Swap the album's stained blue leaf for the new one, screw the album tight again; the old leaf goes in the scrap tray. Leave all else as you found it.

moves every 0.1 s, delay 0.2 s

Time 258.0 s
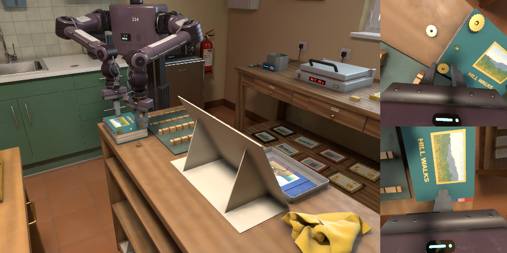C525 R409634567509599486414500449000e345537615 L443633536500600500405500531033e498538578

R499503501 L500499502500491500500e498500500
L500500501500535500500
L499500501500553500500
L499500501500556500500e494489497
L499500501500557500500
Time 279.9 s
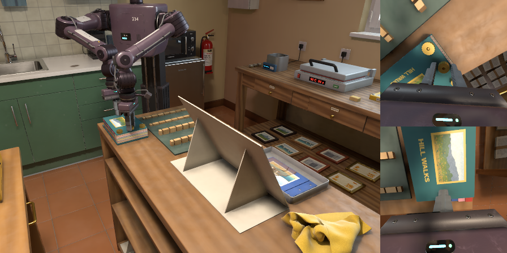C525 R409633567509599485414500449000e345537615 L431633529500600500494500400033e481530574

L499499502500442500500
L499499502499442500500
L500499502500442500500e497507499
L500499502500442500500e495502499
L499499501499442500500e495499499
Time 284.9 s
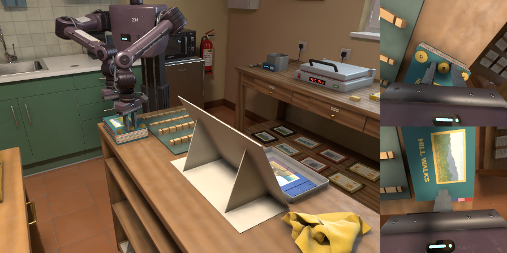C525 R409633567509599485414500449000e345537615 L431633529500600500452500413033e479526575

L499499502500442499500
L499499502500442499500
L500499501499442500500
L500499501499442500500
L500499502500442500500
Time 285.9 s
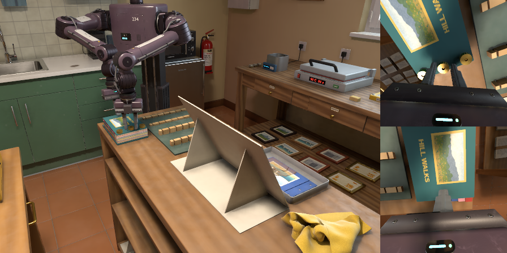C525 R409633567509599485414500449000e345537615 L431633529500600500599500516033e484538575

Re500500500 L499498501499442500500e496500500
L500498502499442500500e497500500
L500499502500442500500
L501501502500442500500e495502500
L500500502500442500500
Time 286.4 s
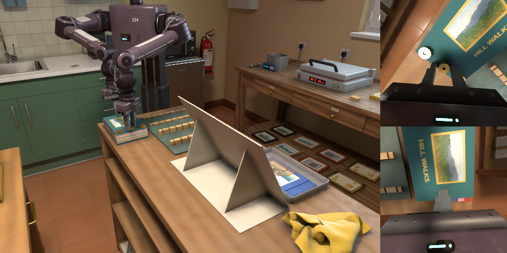C525 R409632567509599485414500449000e345536615 L431632529500600500518500598033e484538575

L498498502500442500500e495500500
L500499503500441500500e495497499
L499498501500442500500
L500499501500442500487e496503501
L501500502500442500500
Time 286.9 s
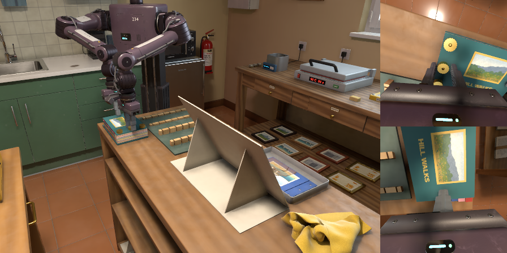C525 R409633567509599485414500449000e345537615 L431633529500600500419500558033e484538575

L499498502499444500500e498507500
L500499502500462500500
L500499502500485500500
hold
hold
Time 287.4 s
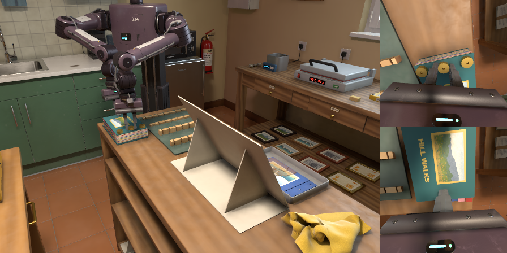C525 R409633567509599485414500449000e345537615 L431633529500600500404500473024e485540575

hold
hold
L499499502500525500500
L499499502500550500500e492491498
L499499502500558500500
L499499502500558500500
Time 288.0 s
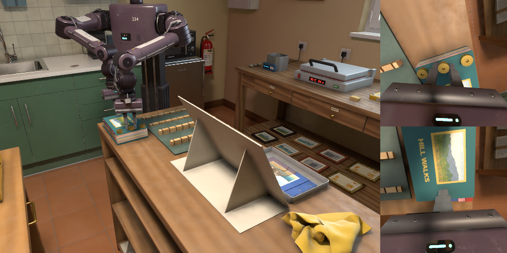C525 R409633567509599485414500449000e345537615 L431633529500600500400500498024e484539575

L499499502500558500500e492488498
L499499502500558500500
L499499502500558500500
L499499502500558500500
L499499502500558500500e488487500
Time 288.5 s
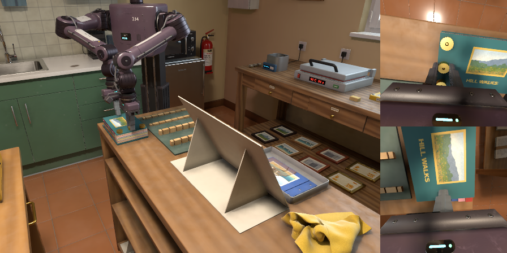C525 R409633567509599485414500449000e345536615 L432633529500600500465500594024e482531574

L499499502500558500500e490491500
L499499502500558500500e494498500
L499499502500558500500e496503499
L499499502500558500500e496504499
L499499502500557500500e496502500
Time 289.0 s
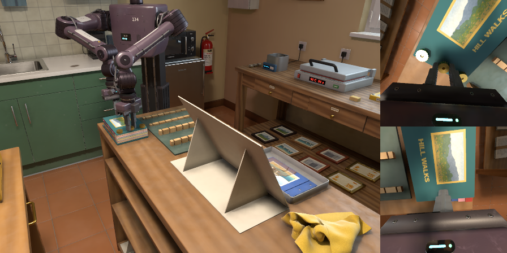C525 R409633567509599486414500449000e345537615 L432633529500600500561500579024e480527575

L499499503500558500500e497503500
L499499503500558500500e497503499
L499499503500558500500e495502499
L500499503500558500500e495501500
L500499502500558500500e497503500
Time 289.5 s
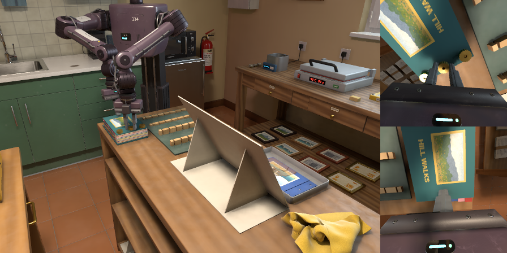C525 R409633567509599485414500449000e345536615 L431633529500600500598500480024e480527575

L500499502500558500500e496505499
L500499502500558500500e496502499
L500499502500557500500e496504499
L500499502500558500500e497505499
L500499502500558500514
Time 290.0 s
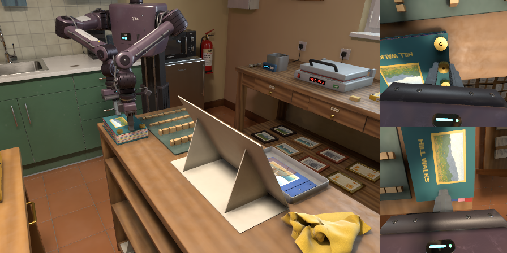C525 R409633567509599486414500449000e345536615 L431633529500600500513500401024e480527575

L500499502500558500509
L500499502500550500500
L500499502500508500500
L499499502500464500500e505517499
L500499501500445500500
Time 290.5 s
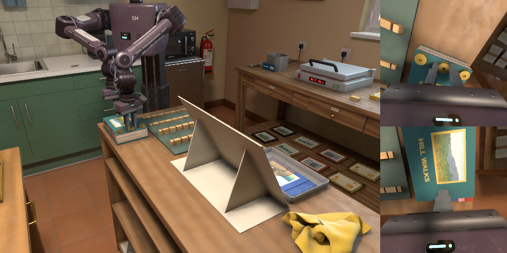C525 R409633567509599485414500449000e345536615 L431633529500600500434500425032e478524575

L501499501500442499500
L500498501499442499500
L499499503500442500500
L500499502500442500500
L500499501500442500500
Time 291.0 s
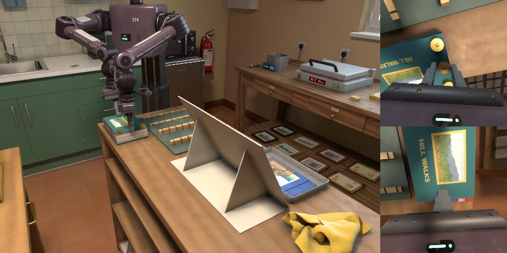C525 R409633567509599485414500449000e345537615 L431633529500600500532500405033e482532574

L499499501499442500500e499510501
L500499502499442500500
L500499502500442500500e495501499
L500500502500442500500
L498498501500443500500e493501498
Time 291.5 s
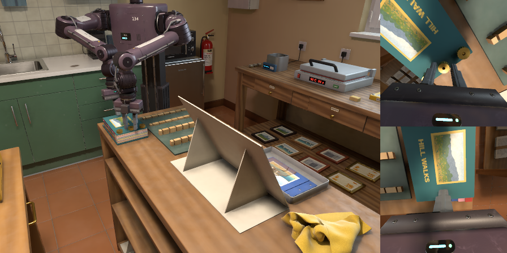C525 R409633567509599485414500449000e345537615 L432633529500600500600500499033e484538575

L500500502500442500500e494501498
L499498502500442500500e495501499
L500499502500442500500e494501498
L500499502500442500500e495501499
L500499502500442500500e495500499
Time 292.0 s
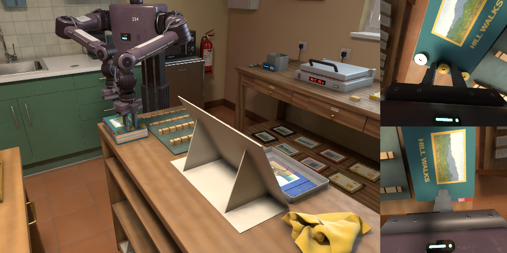C525 R409633567509599485414500449000e345536615 L431633529500600500545500589033e484538575

L500499502500442500500e495502498
L499499502500442500500e495502499
L500499502500442500500e495502498
L500498501500442500500e496502500
L500499502500442500500e495503498
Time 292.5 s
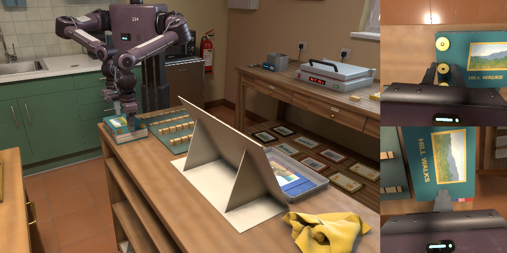C525 R409633567509599486414500449000e345537615 L431633529500600500448500585033e484538575

L500499502500442500488
L499499502500442500500e497509500
L500499502500450500500
L499499502500492500500
L500500502500536500500
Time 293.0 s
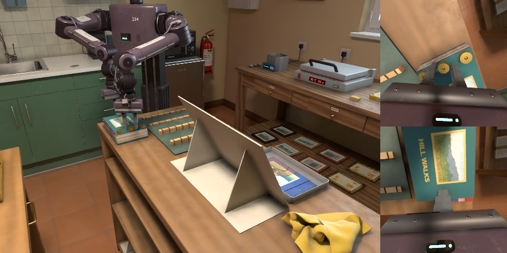C525 R409633567509599485414500449000e345537615 L431633529500600500401500484033e485541575

L499499501500555500500e491490498
L499499501500558500500
L499499501499558500500
L499499501499558500500e493488498
L499499501500558500500
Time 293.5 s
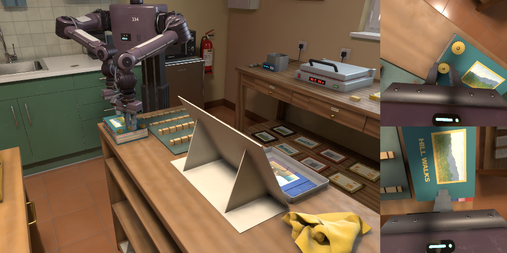C525 R409633567509599485414500449000e345537615 L432633529500600500428500570024e483536575

L499499502500558500500
L499499502500558500500e490488500
L499499502500558500500
L499499502500558500500
L499499502500558500500e496500499
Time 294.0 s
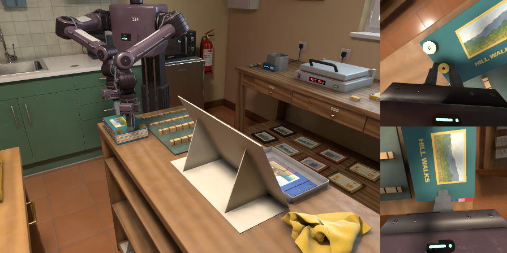C525 R409633567509599486414500449000e345537615 L432633529500600500531500595024e480528575

L499499502500558500500
L499499503500558500500e497500500
L499499503500558500500e498504500
L499499503500558500500e499506499
L499499503500558500500
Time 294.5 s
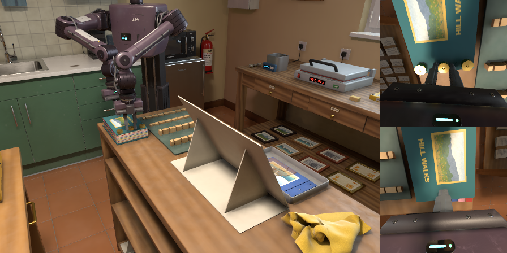C525 R409633567509599486414500449000e345537615 L431633529500600500597500524024e479527575

L500499503500558500500e495500500
L500499503500558500500e498505500
L500499503501558499500e497505499
L500499503501558500500e496503499
L500499502500557500500e496503499
